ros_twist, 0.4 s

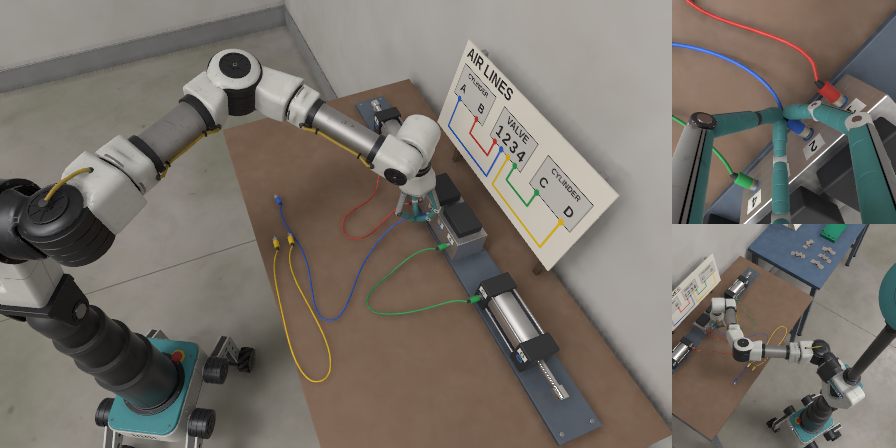R 354 -784 55, 7 -11 -99, 60 -79 13, 2, tips 0 -8 199, 8 1 200, -6 -2 197. Base. Camera -313 -689 968, 56 10 -82, 11 -99 -4

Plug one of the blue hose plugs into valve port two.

twist: {linear: {x: 0.005, y: -0.006, z: 0.002}, angular: {x: 0.00, y: 0.00, z: 0.00}}
gripper: {position: 0.000}
thumb: {thumb_x: 0.000, thumb_y: 0.006, thumb_z: -0.001}
index: {index_x: -0.005, index_y: -0.003, index_z: -0.002}
middle: {middle_x: 0.006, middle_y: -0.003, middle_z: -0.003}
cmd_vel: {linear: {x: 0.000, y: 0.000}, angular: {z: 0.000}}
